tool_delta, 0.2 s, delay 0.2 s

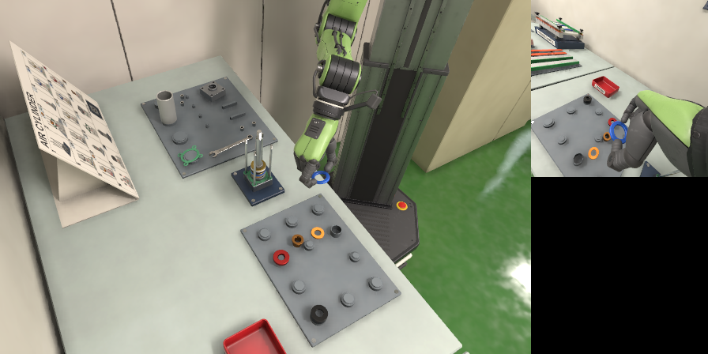R 139 701 579, 17 97 -16, -67 0 -74, 20, tips 17 21 107, 17 70 108, 6 44 67, -10 42 60. Base. Camera 881, 2 77 64, 100 -3 0

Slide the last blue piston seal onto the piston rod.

R442503461494493514497t500501499i501496499m500500500r500499500 B500500500
